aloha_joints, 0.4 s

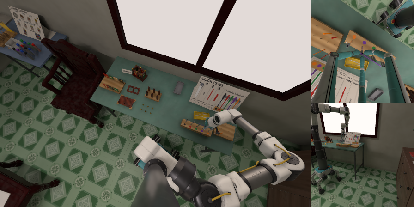R joints 89 39 -124 95 -95 56 131, 465 -159 910, 0 0 -100, -29 96 0, 14, tips 0 -14 200, 12 7 200, -11 6 199. Torso joints 539. Base. Head 39 69. Camera 19 27 2038, 28 23 -93, 63 -78 -1
[1.554, 0.677, -2.164, 1.663, -1.653, 0.969, 2.290, 0.08, 0.000, -0.014, 0.200, 0.012, 0.007, 0.200, -0.011, 0.006, 0.199, 0.539, 0.000, 0.000, 0.000, 0.683, 1.200]

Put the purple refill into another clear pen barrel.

[1.592, 0.714, -2.143, 1.644, -1.601, 1.010, 2.209, 0.11, 0.000, -0.016, 0.200, 0.015, 0.008, 0.200, -0.014, 0.008, 0.199, 0.539, 0.000, 0.000, 0.000, 0.683, 1.200]
